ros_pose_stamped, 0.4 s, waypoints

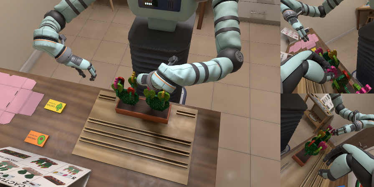R 459 -201 289, 0 0 -100, -1 100 0, 21, tips 12 23 104, 18 56 105, 3 56 105. L 429 41 276, -40 9 -91, 2 100 9, 4, tips 13 -31 104, 17 -48 105, 3 -48 105. Base. Camera 899 179 934, -53 -20 -83, -27 96 -6
right_pose: {position: {x: 0.4588, y: -0.2007, z: 0.2891}, orientation: {x: 0.003, y: -1.000, z: 0.000, w: 0.001}}
right_gripper: {position: 0.0206}
right_thumb: {thumb_x: 0.0123, thumb_y: 0.0227, thumb_z: 0.1041}
right_index: {index_x: 0.0180, index_y: 0.0560, index_z: 0.1051}
right_middle: {middle_x: 0.0034, middle_y: 0.0559, middle_z: 0.1050}
left_pose: {position: {x: 0.4286, y: 0.0412, z: 0.2760}, orientation: {x: -0.003, y: -0.978, z: -0.045, w: 0.205}}
left_gripper: {position: 0.0043}
left_thumb: {thumb_x: 0.0128, thumb_y: -0.0311, thumb_z: 0.1040}
left_index: {index_x: 0.0174, index_y: -0.0484, index_z: 0.1046}
left_middle: {middle_x: 0.0031, middle_y: -0.0476, middle_z: 0.1052}
base: {forward: 0.0000, left: 0.0000, turn_left: 0.000}

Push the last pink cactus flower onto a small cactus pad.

right_pose: {position: {x: 0.4588, y: -0.2007, z: 0.2890}, orientation: {x: 0.003, y: -1.000, z: 0.000, w: 0.001}}
right_gripper: {position: 0.0209}
right_thumb: {thumb_x: 0.0124, thumb_y: 0.0225, thumb_z: 0.1041}
right_index: {index_x: 0.0179, index_y: 0.0558, index_z: 0.1051}
right_middle: {middle_x: 0.0034, middle_y: 0.0560, middle_z: 0.1050}
left_pose: {position: {x: 0.4288, y: 0.0432, z: 0.2701}, orientation: {x: -0.033, y: -0.983, z: -0.006, w: 0.180}}
left_gripper: {position: 0.0000}
left_thumb: {thumb_x: 0.0128, thumb_y: -0.0337, thumb_z: 0.1032}
left_index: {index_x: 0.0173, index_y: -0.0471, index_z: 0.1044}
left_middle: {middle_x: 0.0032, middle_y: -0.0463, middle_z: 0.1047}
base: {forward: 0.0002, left: 0.0000, turn_left: 0.000}
